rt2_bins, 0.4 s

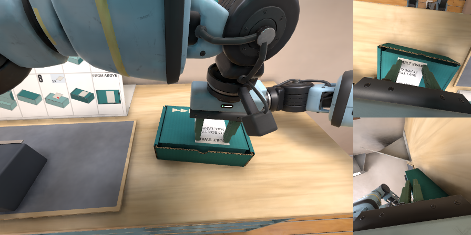R 532 -132 911, 8 98 -20, -1 -20 -98, 7. L 414 -93 933, 0 0 -100, 14 99 0, 53. Base. Head -3 46. Camera 233 -4 1181, 70 -4 -72, -5 -100 0

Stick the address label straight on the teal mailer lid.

0 128 128 128 128 128 128 236 127 128 126 128 128 128 132 128 128 128 128 128
